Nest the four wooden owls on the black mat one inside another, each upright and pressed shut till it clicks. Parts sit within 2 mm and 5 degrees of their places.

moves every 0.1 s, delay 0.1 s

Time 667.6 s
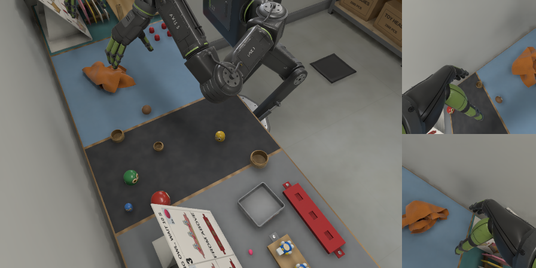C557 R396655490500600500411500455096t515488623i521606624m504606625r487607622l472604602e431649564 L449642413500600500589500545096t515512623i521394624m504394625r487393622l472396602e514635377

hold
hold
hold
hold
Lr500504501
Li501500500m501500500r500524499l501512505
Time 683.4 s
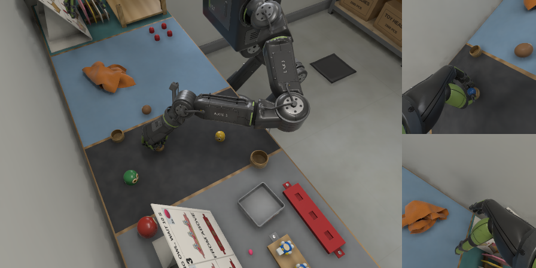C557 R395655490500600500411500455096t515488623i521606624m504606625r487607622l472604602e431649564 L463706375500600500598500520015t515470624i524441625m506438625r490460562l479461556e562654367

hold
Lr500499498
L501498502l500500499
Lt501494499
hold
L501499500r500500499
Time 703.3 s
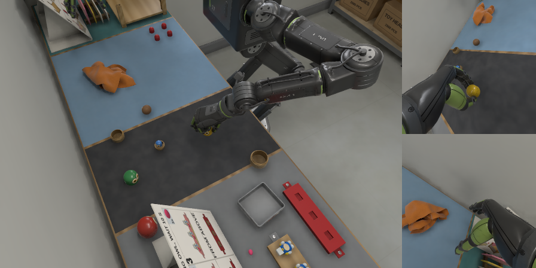C557 R396655490500600500411500455096t515488623i521606624m504606625r487607622l472604602e431649563 L503696382500600500599500488026t515475624i524433625m506435625r490458556l478458551e599627379

L452493494499490501500
L451495495499490501500
L451497496499490500500
L454500496499490500500e452525491
L461502495499491501500
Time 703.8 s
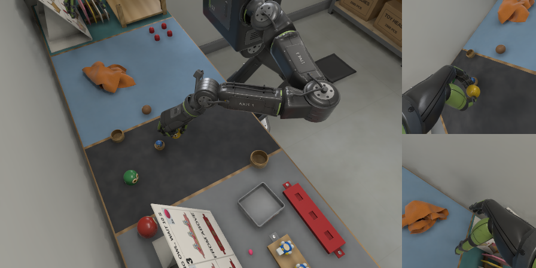C557 R395655490500600500411500455096t515488623i521606624m504606625r487607622l472604602e431649563 L476693378500600500600499507026t515474624i524433625m506435625r490458556l478458551e575646368

L474505496499492501500
L488508498500493500500
L497507499
L501504500
L502501501
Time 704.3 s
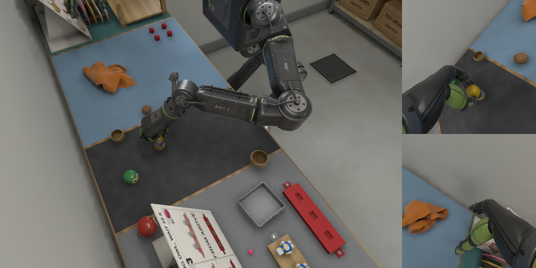C557 R395655490500600500411500455096t515488623i521606624m504606625r487607622l472604602e431649564 L464697376500600500598499520026t515474624i524433625m506435625r490458556l478458551e563653367

hold
hold
L502504500
L502509499
L502512498
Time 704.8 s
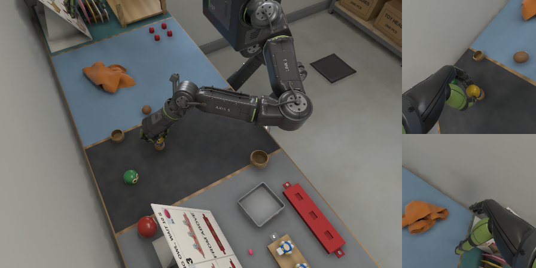C557 R395655490500600500411500455096t515488623i521606624m504606625r487607622l472604602e431649564 L464698376500600500598500520026t515474624i524433625m506435625r490458556l478458551e563653367

L501513499
L501511501
L500508502
L500505501
L500504501
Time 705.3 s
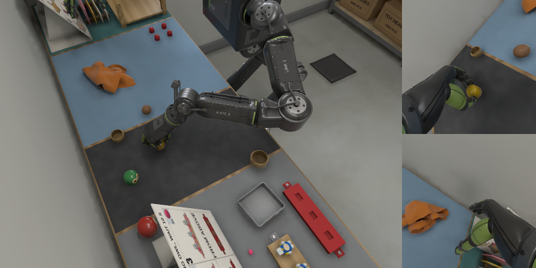C557 R395655490500600500411500455096t515488623i521606624m504606625r487607622l472604602e431649564 L464704375500600500598500520026t515475624i524433625m506435625r490458556l478458551e564654367

L501499500
L502494500
L501486501
L500480501
L501484501
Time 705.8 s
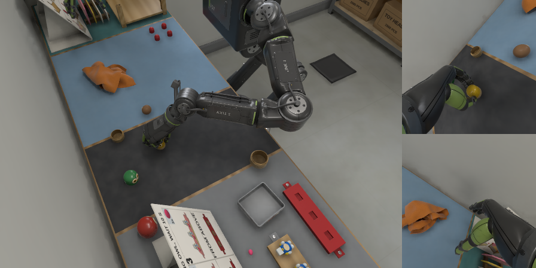C557 R395655490500600500411500455096t515488623i521606624m504606625r487607622l472604602e431649564 L465702375500600500598500520026t515475624i524433625m506435625r490458556l478458551e564654367

L501492501
hold
hold
hold
L496493502500499500500t501484496i499509498m500506498r500499500
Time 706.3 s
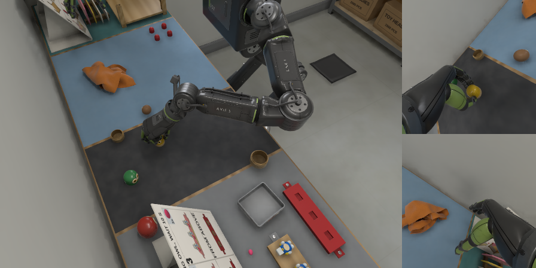C557 R395655490500600500411500455096t515488623i521606624m504606625r487607622l472604602e431649564 L465699375500600500598500520026t515475624i524433625m506435625r490458556l478458551e564653367

L490487503500498500500t500487497i499508498m500504499
L480483506500497500500t500489497i499507498
L470483509499496500500t500490498i499506498m500503499
L461486511499496500500t501491498
L457489512500496500500e452504506
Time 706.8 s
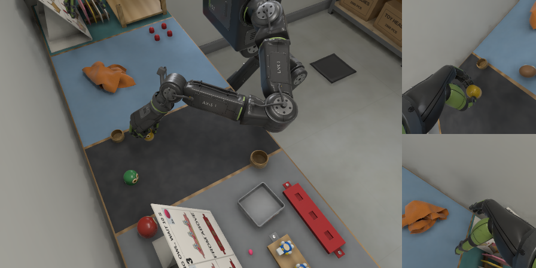C557 R395655490500600500411500455096t515488623i521606624m504606625r487607622l472604602e431649564 L454692378500600500597500525027t514475624i524433625m506434625r490457556l478458551e554655367

L454490513500496500500t502491498i499505499
L455491513499496501500t502492498m501503499
L459496513499496501500l500500501
L466503511499497501500t501492499m500502499
L478507507500497501500r500500501
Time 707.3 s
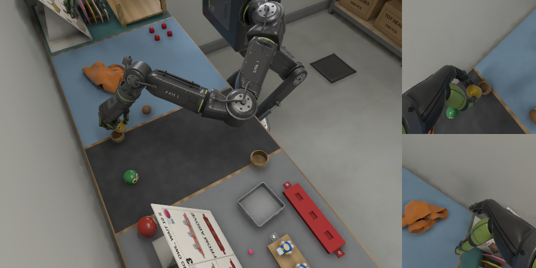C557 R395655490500600500411500455096t515488623i521606624m504606625r487607622l472604602e431649563 L430689384501600500595500532027t515475624i524432625m507434625r490457556l478458551e528656372

L489509504500497501500
L497507501
L501504500t500493498
Ll501501500
hold
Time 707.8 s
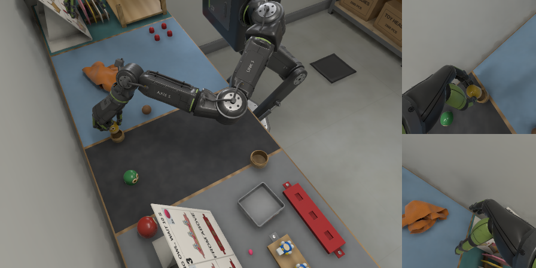C557 R395655490500600500411500455096t515488623i521606624m504606625r487607622l472604602e431649564 L425693386500600500594500535027t515475624i524432625m506434625r490457557l478458551e522658376

hold
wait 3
L502499499
hold
hold
hold
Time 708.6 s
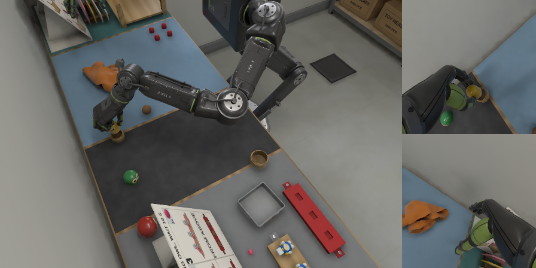C557 R395655490500600500411500455096t515488623i521606624m504606625r487607622l472604602e431649564 L426693385500600500594500535027t514476624i524433625m506434625r490457557l478459551e522659375

L502504500
L503509500t502492499
L503512499
L501512499
L500515499
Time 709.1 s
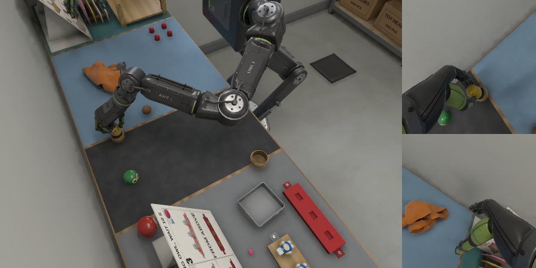C557 R395655490500600500411500455096t515488623i521606624m504606625r487607622l472604602e431649564 L426696385500600500594500535027t515476624i524433625m506434625r490457557l478459551e523660375

L499517501
L500512501
L501505500
L501501500
L501500500
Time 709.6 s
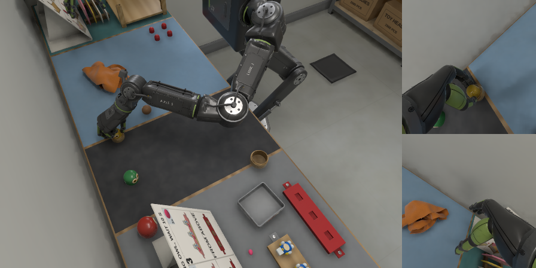C557 R395655490500600500411500455096t515488623i521606624m504606625r487607622l472604602e431649564 L426704385500600500594500535027t515475624i524433625m506434625r490457557l478459551e524663376

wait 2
Lt500496500i500502500m500501500
Lt500499500i500501500m500500501
Lt500502500i500498500m500498500
Lt500504500i500496500m500496500
Lt500509500i500491500m500489500r500500502l500501502
Li500491500m500490500r500502503l500501504
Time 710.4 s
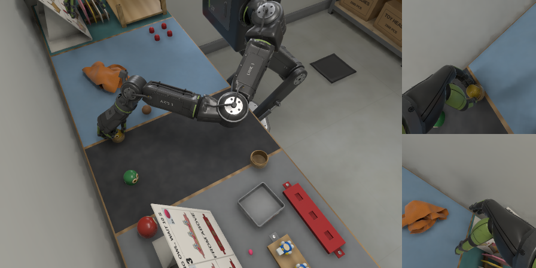C557 R395655490500600500411500455096t515488623i521606624m504606625r487607622l472604602e431649564 L426704385500600500594500535033t515478625i524429626m506431625r490457557l478459552e524663376

Lt500504500i500495500r500501503l500501503
Lm500498500r500503504l501501505
Lr500502504l501501504
Ll501501504
L501493500r500500502
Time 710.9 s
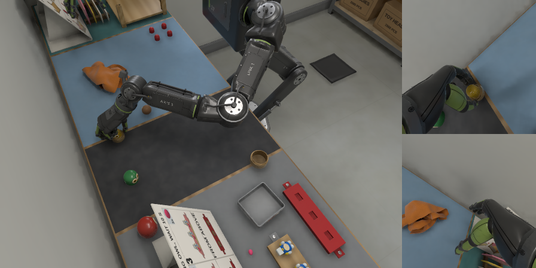C557 R395655490500600500411500455096t515488623i521606624m504606625r487607622l472604602e431649564 L426704385500600500594500535046t515484625i524423626m506422625r490460563l479461558e524663376

L501481500r500500502l500500501e497489498
L501478500
Lr500500502
L501498501
hold
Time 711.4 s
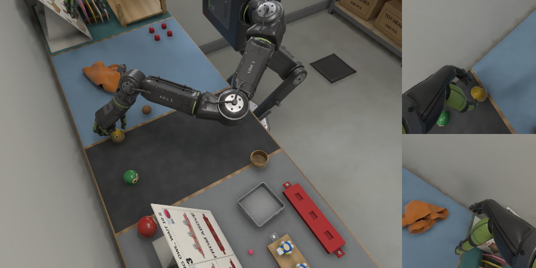C557 R395655490500600500411500455096t515488623i521606624m504606625r487607622l472604602e431649564 L426698385500600500594500535046t515484625i524423626m506422625r490460566l479461559e523660375

hold
L503493496500499500500t500509500i500491500m500491500
L505488490500498500500
L509487478500497500500
L514490467500497500500
L517494459500496500500
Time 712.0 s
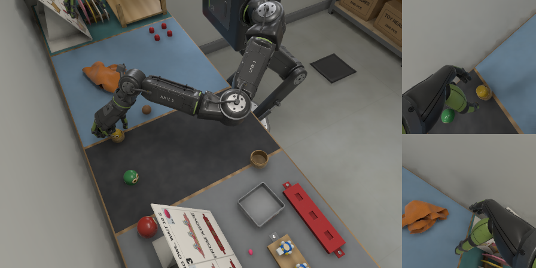C557 R395655490500600500411500455096t515488623i521606624m504606625r487607622l472604602e431649564 L428694380500600500593500537062t515492625i524414626m506414625r490460566l479461559e525658374

L519497454500496500500
L520502452500496500500
L521505454500496500500
L520509459500496500500
L518510466500496500500e514498496
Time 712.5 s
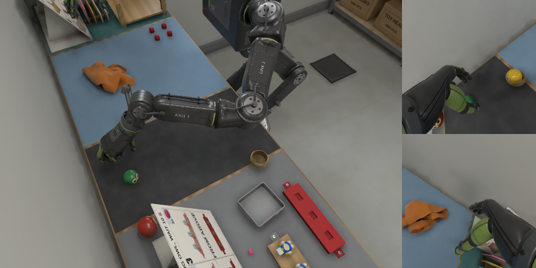C557 R395655490500600500411500455096t515488623i521606624m504606625r487607622l472604602e431649564 L438694356500600500590500544064t515493625i524414626m506414625r490460566l479461559e536657370

L513510478500497500500
L507510490500498500500
L502507498
L501503500499499500500
hold
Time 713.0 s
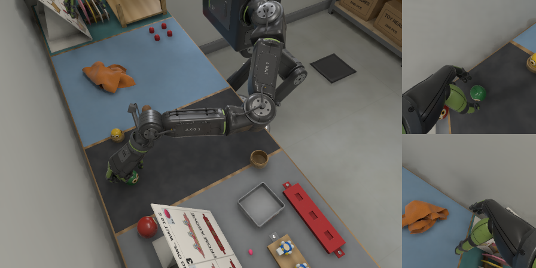C557 R395655490500600500411500455096t515488623i521606624m504606625r487607622l472604602e431649564 L443700345500600501588499548064t515493625i524414626m506414625r490460566l479461559e540657369

hold
hold
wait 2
L500498502
hold
hold
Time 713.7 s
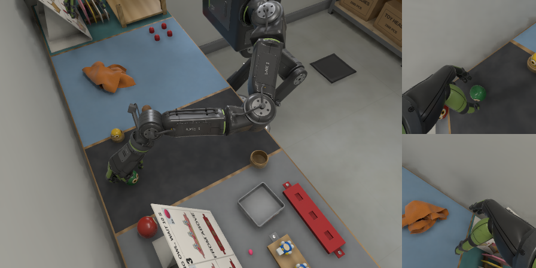C557 R395655490500600500411500455096t515488623i521606624m504606625r487607622l472604602e431649564 L443700345500600500587500548064t515493625i524414626m506414625r490460566l479461559e540657369

hold
L500503501t500499500m500501500
L499507501t500494500i500502500m500503500r500499498l500499499
L500510502t500499500i499500500m500501500r500499500l501500500
L500511502t500495500i500503500m500503500r500499499l500500499
L500512502t500500499i500501500m500501500r500500501l500500501
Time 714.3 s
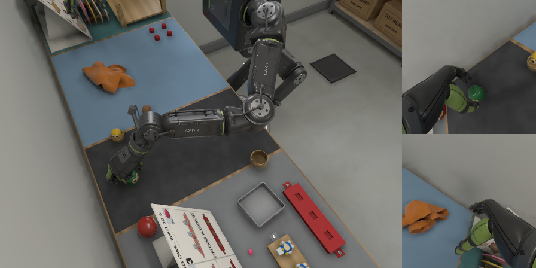C557 R395655490500600500411500455096t515488623i521606624m504606625r487607622l472604602e431649564 L443703345500600500587500548059t515490625i524415626m506415625r490460565l479461559e540658369

L500510501t500495500i500503500m500503500r500500499l500500499
L501506500t500501500i500501500m501500500r500500501l500500501
L501503500m501500500
Lm500499500
hold
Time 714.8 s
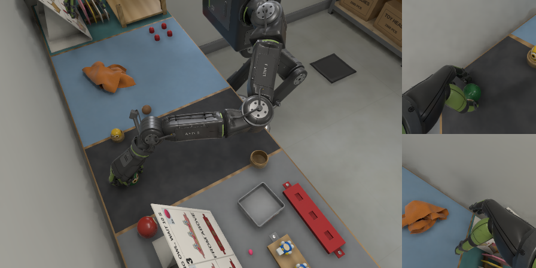C557 R395655490500600500411500455096t515488623i521606624m504606625r487607622l472604602e431649564 L443708345500600500587500548056t515488625i524417626m507417625r490459566l478461559e540660370

L501499501
hold
Lt500495500i500505500m500505500
hold
Lm500505500
Lt500496500i500505500m500505500
Lt500496500i500506500m500505500
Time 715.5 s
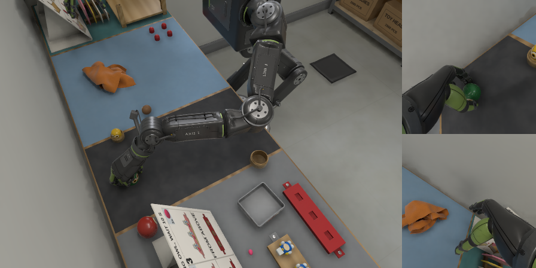C557 R395655490500600500411500455096t515488623i521606624m504606625r487607622l472604602e431649564 L443709346500600500587500548048t515485625i524422626m506421626r490459566l478461560e540661370

Lt500496500m500505500
Lt500501500i500506500m500501500
Lt500496499i500502499m500502499
Lt501488498i499505499m500505498r500500498l501500498
Lt502479496i499507498m500509497r500500497
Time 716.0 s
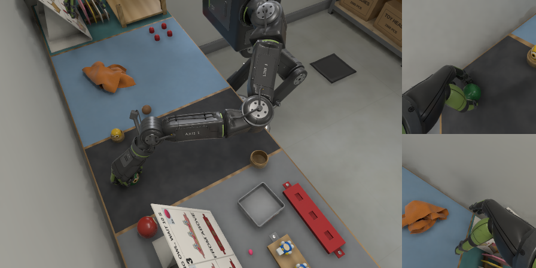C557 R395655490500600500411500455096t515488623i521606624m504606625r487607622l472604602e431649564 L443708346500600500587500548043t515484625i524428626m506425626r490459566l478461560e540661370

Lt502479495i499509498m500510497l501500497
Lt501479496i499511498r500500497l501500497
Lm500511497r500500497
Ll500500498
L500498501r500500497l500500498
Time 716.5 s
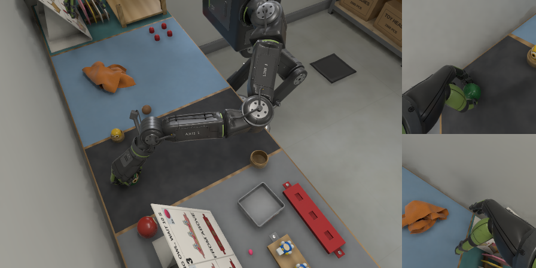C557 R395655490500600500411500455096t515488623i521606624m504606625r487607622l472604602e431649564 L443709346500600500587500548039t515481624i524428625m506426625r490460562l479461556e540661370

L500493501
L499487501t501479495r500499497l500499498
L500479501
L501476502
L501483501r500499498l500499498
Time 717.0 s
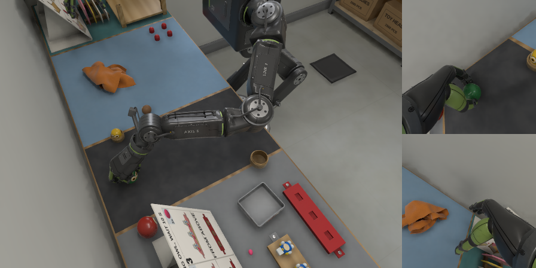C557 R395655490500600500411500455096t515488623i521606624m504606625r487607622l472604602e431649564 L442704346500600500587500548039t515481624i524428625m506426625r490459558l479460553e539659370

hold
hold
Lr499499499l500499499
L501497501
L500492504
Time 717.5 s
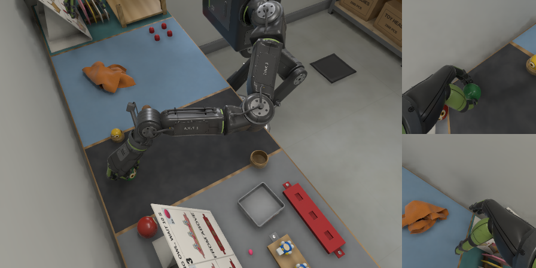C557 R395655490500600500411500455096t515488623i521606624m504606625r487607622l472604602e431649564 L442700346500600500587500548039t515481624i524428625m506426625r490458556l478459551e539658369

L498487508
L493485519
L488484532
L483485541e482496504
L480487546
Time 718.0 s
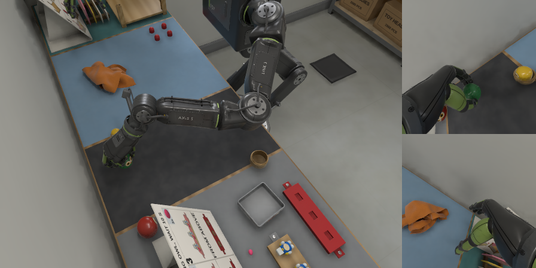C557 R395655490500600500411500455096t515488623i521606624m504606625r487607622l472604602e431649564 L438693356500600500587500548039t515481624i524428625m506426625r490457556l478458551e537657370

L480490548
L481493547
L483496544
L486498538
L492503526
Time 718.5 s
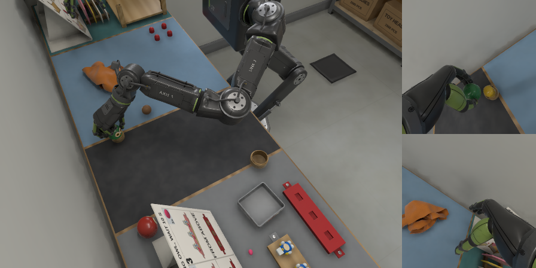C557 R395655490500600500411500455096t515488623i521606624m504606625r487607622l472604602e431649564 L428690380500600500587500548039t515481624i524428625m506426625r490457556l478458551e524657374

L497507514
L500507506501500500500
L501503502
L502501501
hold
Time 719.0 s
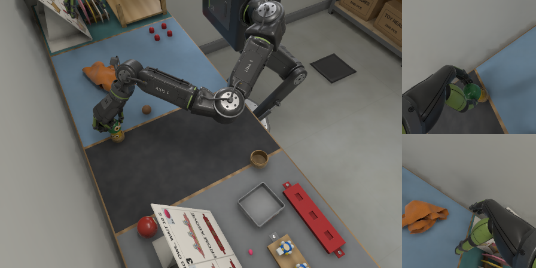C557 R395655490500600500411500455096t515488623i521606624m504606625r487607622l472604602e431649564 L426693386500600500587500549039t515481624i524428625m506426625r490457556l478458551e520659377

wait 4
L501499499
hold
hold
hold
L500504500
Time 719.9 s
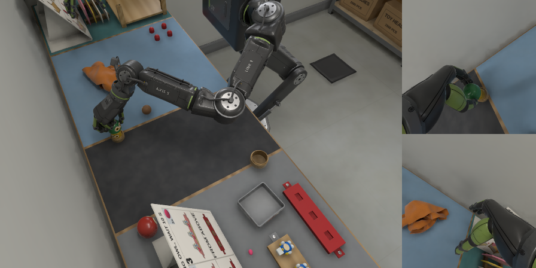C557 R395655490500600500411500455096t515488623i521606624m504606625r487607622l472604602e431649564 L426693386500600500587500549039t515481624i524428625m506426625r490457556l478458551e520659377

L499509500
L499512500e500502501
L500512500
L501513499
L501514500
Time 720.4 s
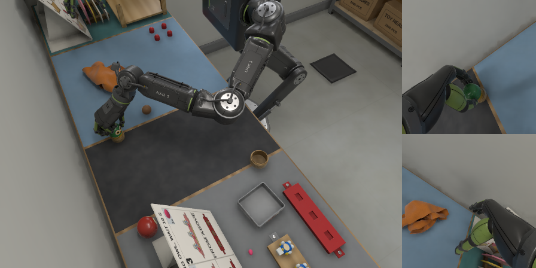C557 R395655490500600500411500455096t515488623i521606624m504606625r487607622l472604602e431649564 L425699385500600500587500548039t515481624i524428625m506426625r490457556l478458551e521660377

L500512500
L500508501
L501506501
L502504500
L502500500
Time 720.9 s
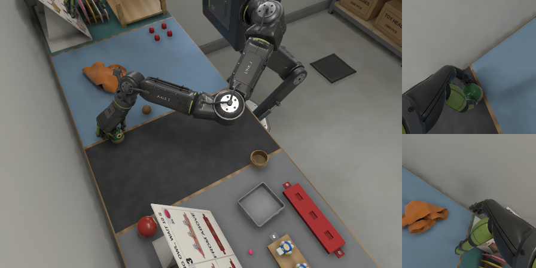C557 R395655490500600500411500455096t515488623i521606624m504606625r487607622l472604602e431649564 L425703385500600500587500549039t515481624i524428625m506426625r490457556l478458551e521663378

L502496500
L502488500
L502481500
L502484501
L501491501
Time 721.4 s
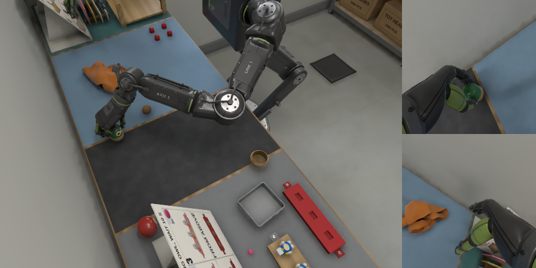C557 R395655490500600500411500455096t515488623i521606624m504606625r487607622l472604602e431649564 L426698385500600500587500548039t515481624i524428625m506426625r490457556l478458551e521661377

hold
hold
hold
hold
L506494500t502481496i499509498m500509498
L514490498t502485497i499508498m500507498
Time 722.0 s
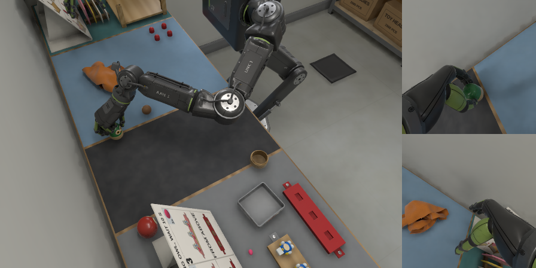C557 R395655490500600500411500455096t515488623i521606624m504606625r487607622l472604602e431649564 L425697385500600500587500548039t515481624i524428625m506426625r490457556l478458551e521660377

L526488494500499501500t501487498i499507499m500506499
L537490492500498500500t501488498i499506499m500505499
L547492490500498500500t500490498i499505499
L551493489500498500500t500490499e546491484
L553494489t500491499m500505499e550488486
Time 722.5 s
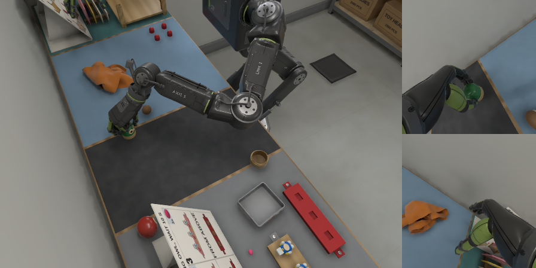C557 R395655490500600500411500455096t515488623i521606624m504606625r487607622l472604602e431649564 L441693382499600500586501550040t515482624i524428625m506426625r490457556l478458551e535659371

L552494489500499499500i499505499e550487490
L552494489500498499500i499504499m500504499e551484494
L552493489t501491498l500500501
L552492490501499500500t501491499
L553494490501498500500
